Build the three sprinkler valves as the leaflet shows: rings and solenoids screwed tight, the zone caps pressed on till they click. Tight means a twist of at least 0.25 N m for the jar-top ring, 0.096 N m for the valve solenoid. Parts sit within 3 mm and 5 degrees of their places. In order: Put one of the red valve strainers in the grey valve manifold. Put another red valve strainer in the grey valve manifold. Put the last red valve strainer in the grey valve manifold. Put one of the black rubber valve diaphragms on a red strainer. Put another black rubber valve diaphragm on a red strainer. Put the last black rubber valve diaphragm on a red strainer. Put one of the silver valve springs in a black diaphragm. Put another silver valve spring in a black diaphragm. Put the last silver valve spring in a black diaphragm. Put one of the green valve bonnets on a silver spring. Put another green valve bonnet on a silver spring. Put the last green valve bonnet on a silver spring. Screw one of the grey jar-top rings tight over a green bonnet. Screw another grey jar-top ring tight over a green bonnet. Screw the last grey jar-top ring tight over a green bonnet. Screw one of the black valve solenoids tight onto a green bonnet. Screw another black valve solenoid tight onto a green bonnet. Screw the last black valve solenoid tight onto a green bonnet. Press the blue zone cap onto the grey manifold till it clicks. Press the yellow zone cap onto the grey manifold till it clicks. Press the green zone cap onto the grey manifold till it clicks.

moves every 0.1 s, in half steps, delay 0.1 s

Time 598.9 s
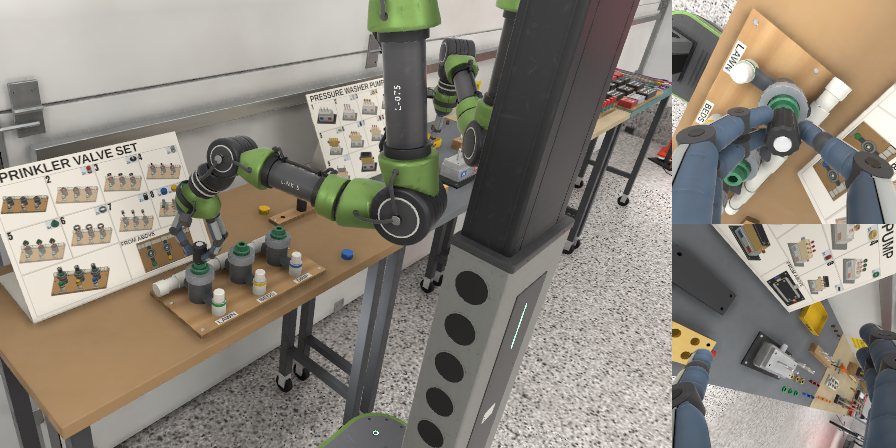C530 R582634644492571570492429570126t500425646i512574647m488574647e594610536 L446666494500600500402500522021t500520645i512482645m488482646e540607451

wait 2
Lt500494498i500502500m500504499
Lt500498500i500501500m500501500
Lt500501500i500499500m500499500
Lt500502500i500498500m500498500
Lt500503500i500496500m500496500
Lt500503500i500495500m500495500
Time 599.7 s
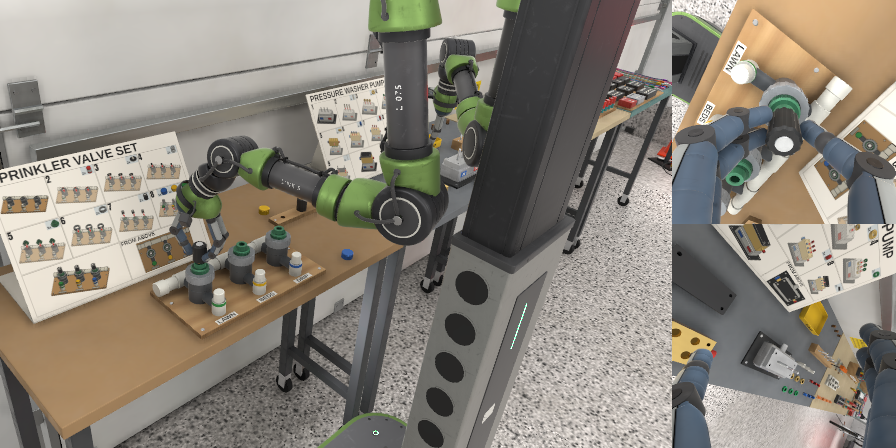C530 R582634644492571570492429570126t500425646i512574647m488574647e594610536 L446666494500600500403500522025t500523645i512481646m488480646e540607451

Lt500508500i500492501m500491500
Li500492501
Lt500505500
hold
hold
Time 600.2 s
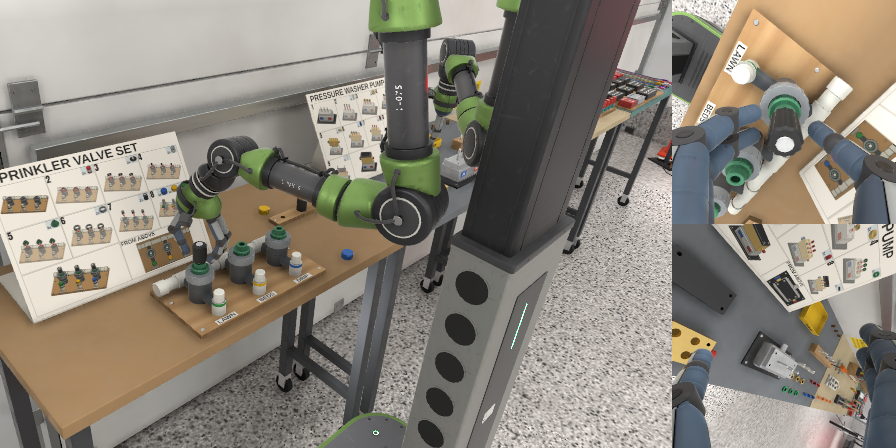C530 R582634644492571570492429570126t500425646i512574647m488574647e594610536 L446666494500600500402500522043t500531645i512471646m488471646e540607451

Li500499500
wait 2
L501500498500484500500
L501500498500464500500
L501500498500434500500
L500498500500410500500
L498498499500388500500
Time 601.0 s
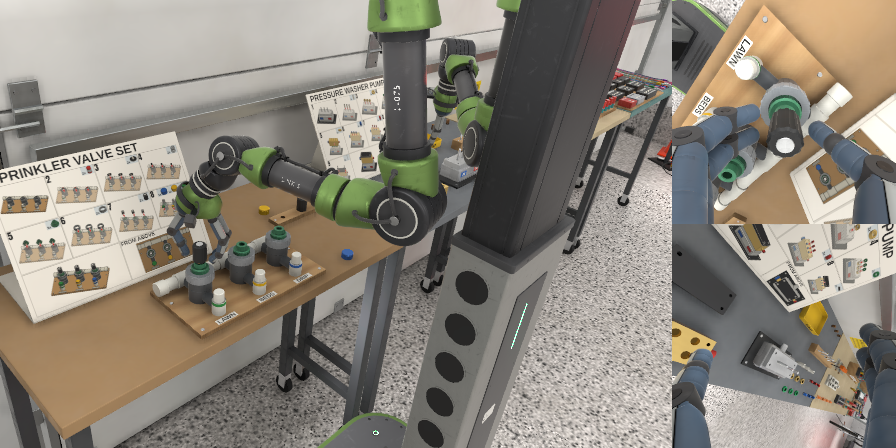C530 R582634644492571570492429570126t500425646i512574647m488574647e594610536 L447667494501600500400501506043t500531645i512471646m488471646e539607450

L498498499499372502500
L498500499499364502500
L498498499499364502500
L498498499497374501500
L499498497498392499500
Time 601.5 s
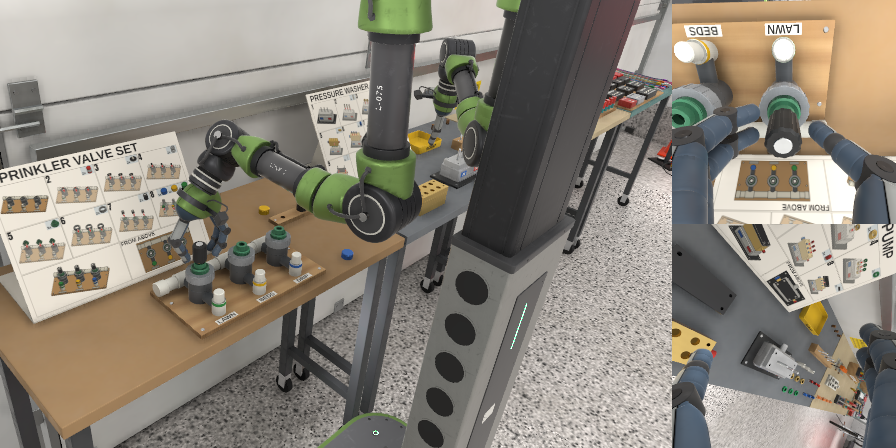C530 R582634644492571570492429570126t500425646i512574647m488574647e594610536 L446667494500600501431501428043t500531645i512471646m488471646e528609455

L501498498498416499500
L503498499498440499500
L503498499498464499500
hold
hold
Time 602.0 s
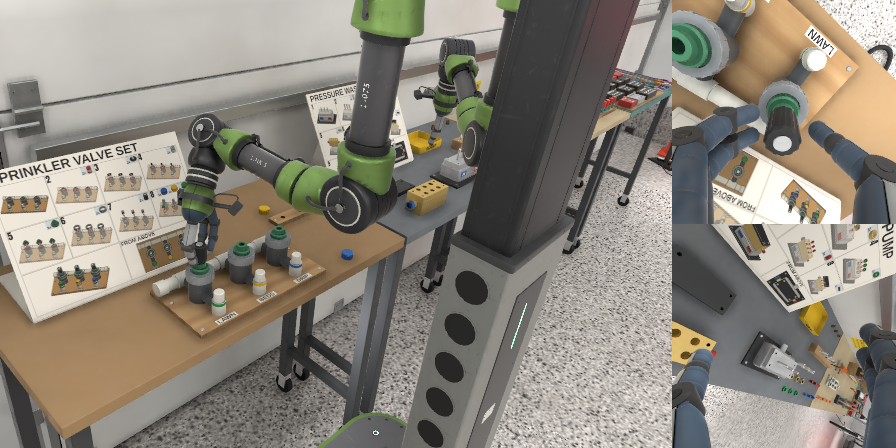C530 R582634644492571570492429570126t500425646i512574647m488574647e594610536 L446666494499600500482500402043t500531645i512471646m488471646e520610461

L501500498501498498500
hold
hold
L501498498
Lt500492500i500508500m500508500
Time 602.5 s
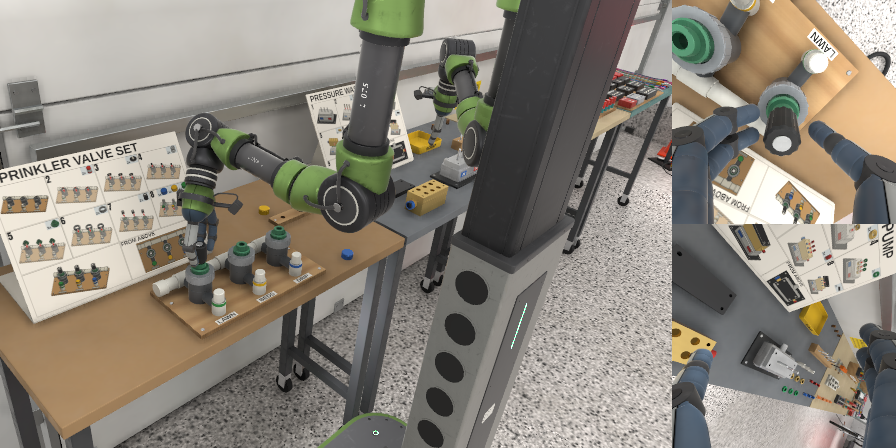C530 R582634644492571570492429570126t500425646i512574647m488574647e594610536 L446667494500600500485500401043t500531645i512471646m488471646e519610461

Lt500488500i500512500m500512500
L503500499t500494500i500504500m500504500
Lt500496499i500503499m500503499
Lt500497500i500503500m500503500
Lt500497500i500502500m500502500
Lt500495498i500504499m500504499
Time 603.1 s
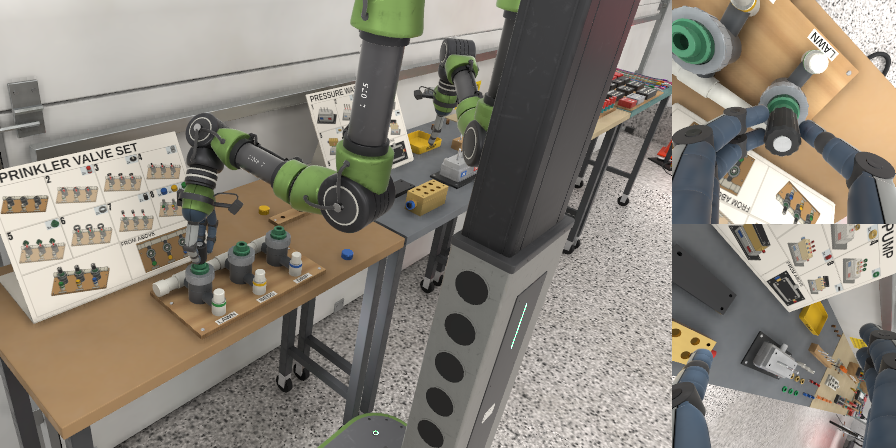C530 R582634644492571570492429570126t500425646i512574647m488574647e594610536 L446667494500600500485500401022t500520645i512481646m488480646e519610461

Lt500492497i500505498m500505498
hold
Li500505499m500506499
L501498498500506500500
L501498498500520500500t500493498m500505499
L501498498500538500500
L501500498500560500500
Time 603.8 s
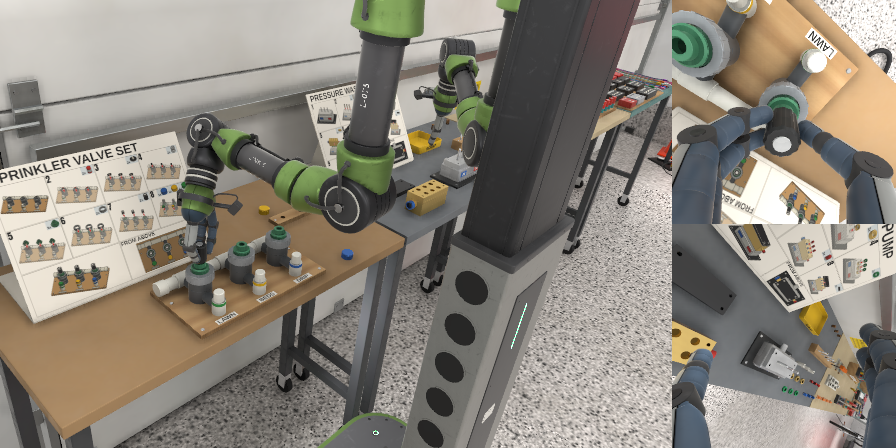C530 R582634644492571570492429570126t500425646i512574647m488574647e594610536 L446667494501600500479500402021t500520645i512482646m488481646e520610461

L501500498502580501500
L501500498502596501500
L501498498501606503500
L503498499499612502500
L503498499499614502500
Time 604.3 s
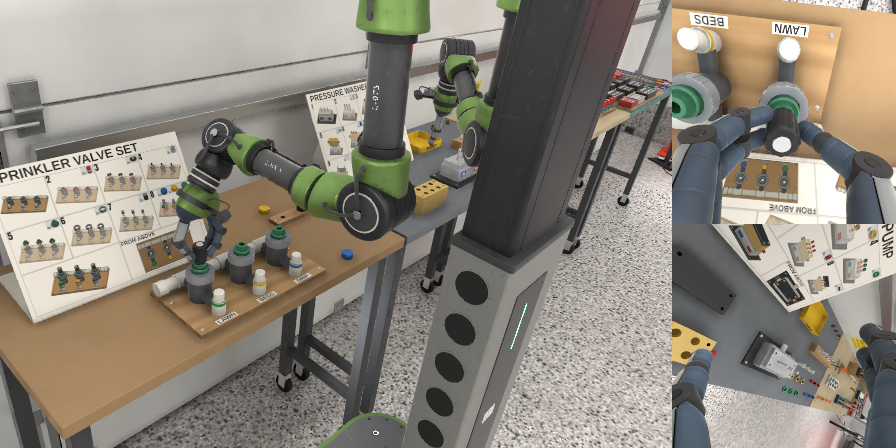C530 R582634644492571570492429570126t500425646i512574647m488574647e594610536 L446667494501600500427501432021t500520645i512482646m488481646e527609456

L503498499501614503500
L503498499501610503500
L504498498501600503500
L504498498501582503500
L504498498502562501500
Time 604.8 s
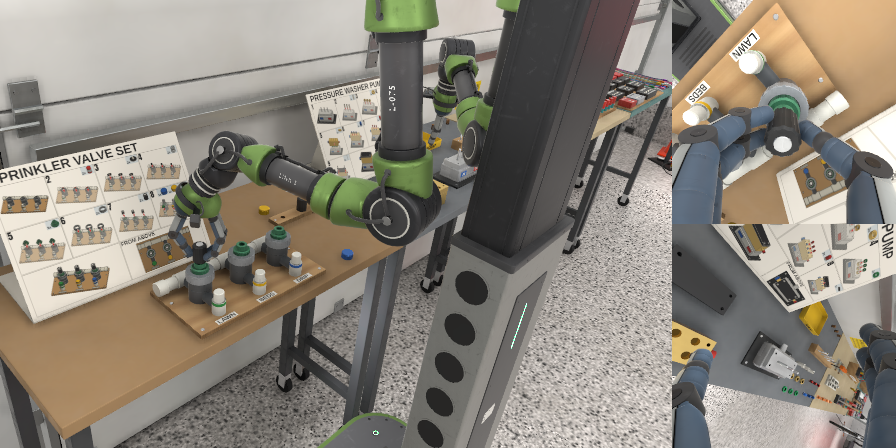C530 R582634644492571570492429570126t500425646i512574647m488574647e594610536 L446667494501600499400501502021t500520645i512483646m488482646e537607451

L504498498502542501500
hold
hold
hold
hold
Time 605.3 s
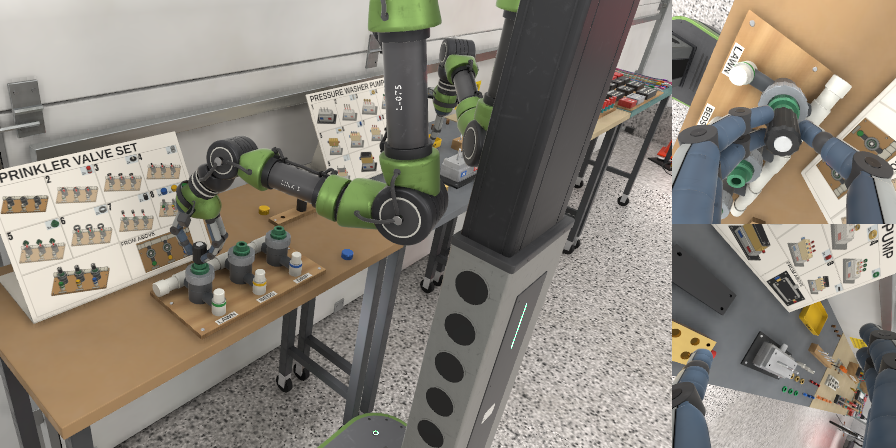C530 R582634644492571570492429570126t500425646i512574647m488574647e594610536 L446667494500600500403500526021t500520645i512483646m488482646e540607451

hold
Lt500496499i500502499m500502499
Lt500501500i500501500m500501500
Lt500502500i500498500m500498500
Lt500502500i500497500m500497500
L501500498t500503500i500495500m500495500
Lt500507500i500491500m500492500
Lt500508500i500491501m500492501
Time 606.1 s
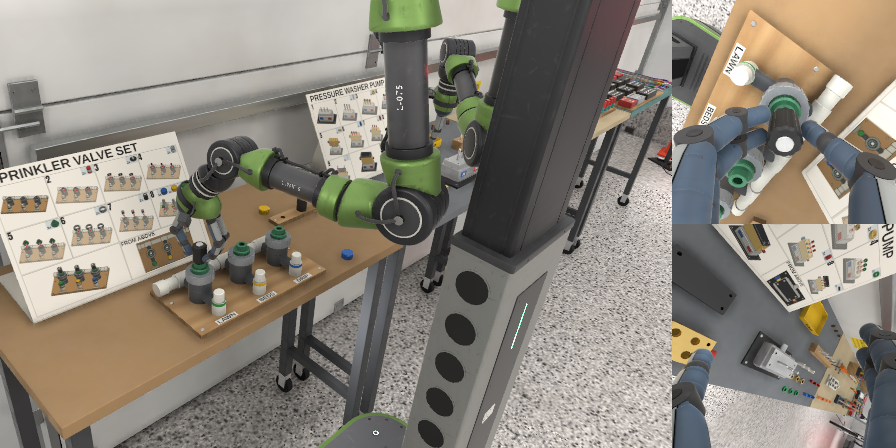C530 R582634644492571570492429570126t500425646i512574647m488574647e594610536 L446667494500600500403500525029t500524645i512479646m488478646e540607451

Lt500505500m500494500
hold
Li500498500
L501500498500492500500m500499500
L503498499500476500500
L503498499500450500500
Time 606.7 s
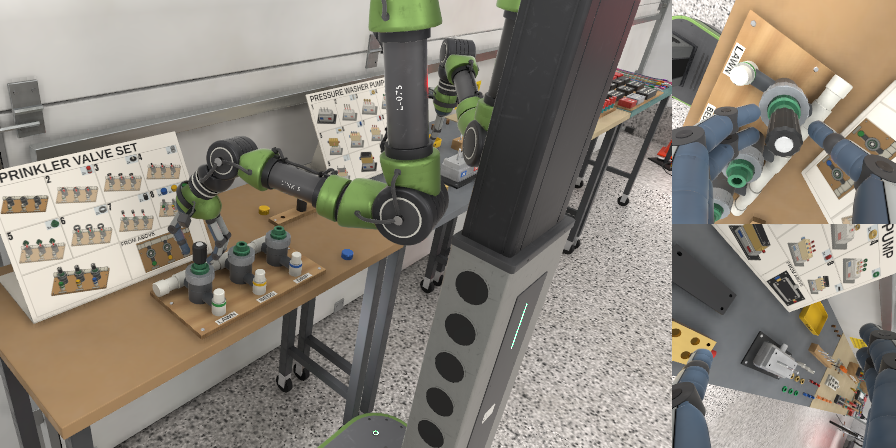C530 R582634644492571570492429570126t500425646i512574647m488574647e594610536 L446667494500600500403500525043t500531645i512471647m488471646e540607451

L501498498500420500500
L501500498500396500500
L499500497500376500500
L498498499499366502500
L498498499499360502500
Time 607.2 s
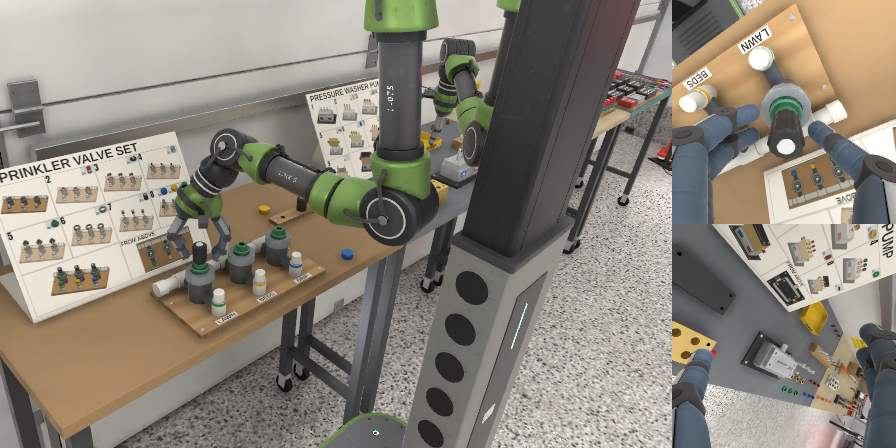C530 R582634644492571570492429570126t500425646i512574647m488574647e594610536 L447667494501600500405501470043t500531645i512470647m488471646e535608451

L498498499499366502500
L498498499497378501500
L501496498498400499500
L501496498498426499500
L503498499498452499500
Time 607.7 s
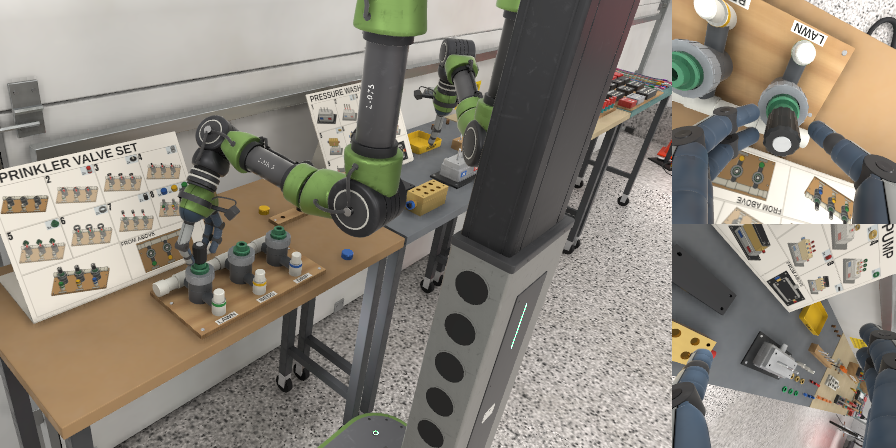C530 R582634644492571570492429570126t500425646i512574647m488574647e594610536 L446667494499600501464500407043t500531645i512470647m488471646e523610459

L503500499498474499500
hold
L502500497501496498500
hold
L501498498
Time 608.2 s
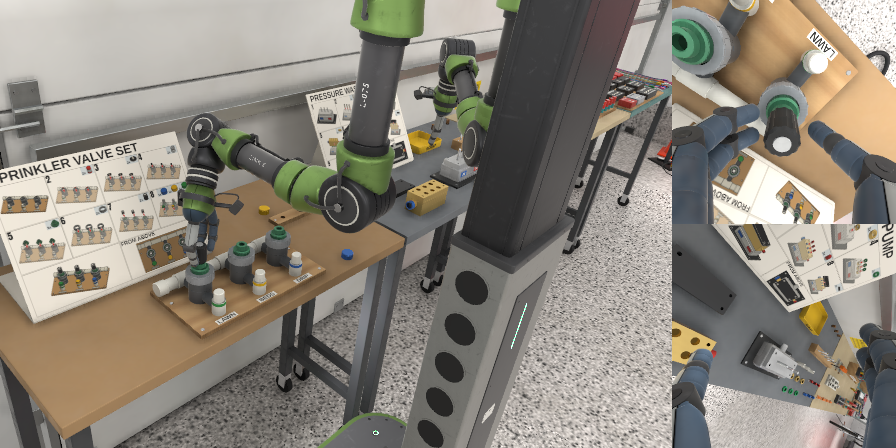C530 R582634644492571570492429570126t500425646i512574647m488574647e594610536 L447667494500600500484500401043t500531645i512470647m488471646e520610461

Lt500496500i500504500m500504500
Lt500488500i500512500m500511500
L500500500i500512500m500511500
Lt500497499i500503499m500502499
Lt500498500i500503500m500502500
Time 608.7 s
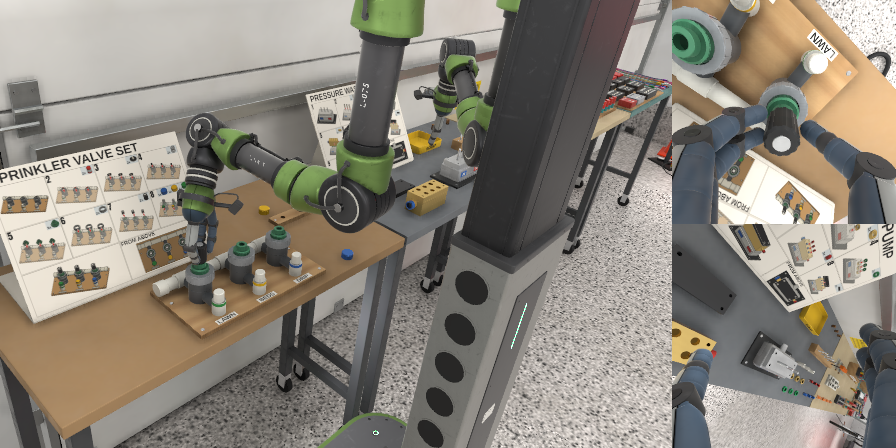C530 R582634644492571570492429570126t500425646i512574647m488574647e594610536 L446667494500600500485500401024t500521646i512480647m488480646e519610461

Lt500497500i500502500
Lt500494498i500505499m500505499
Lt500491497i500507498m500506498
Lt500491497m500506498
hold
L501498498500502500500
L500498500500512500500
L500498500500528500500
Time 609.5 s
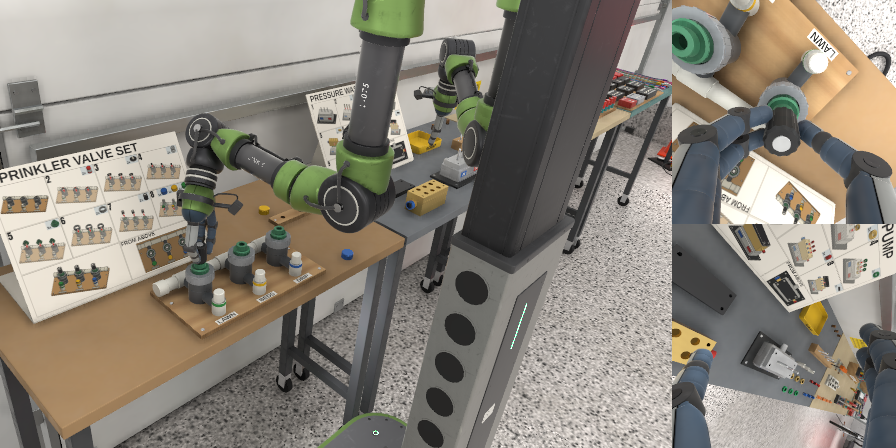C530 R582634644492571570492429570126t500425646i512574647m488574647e594610536 L446667494500600500484500401021t500519645i512482646m488481646e519610461

L501498498500550500500
L501500498500570500500
L501498498502588501500
L501498498501602503500
L503498499501610503500
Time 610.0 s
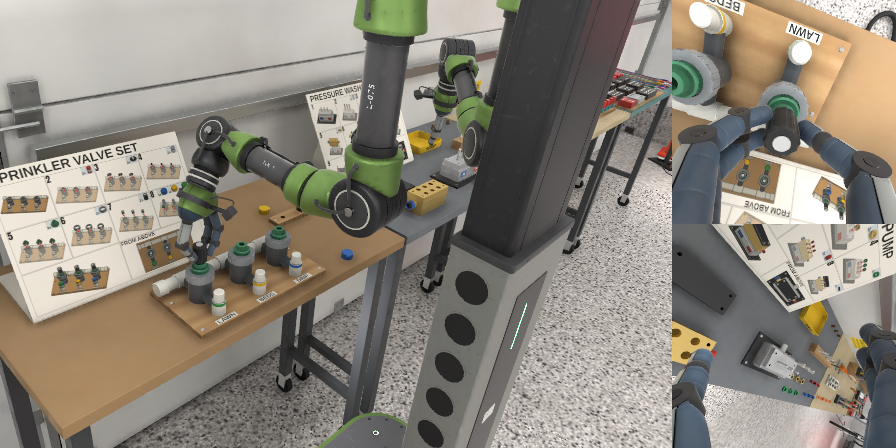C530 R582634644492571570492429570126t500425646i512574647m488574647e594610536 L446667494501600500445501417021t500519645i512482646m488481646e524610458

L503498499501614503500
L503498499499616502500
L504500498501614503500
L504498498501604503500
L504498498502592501500
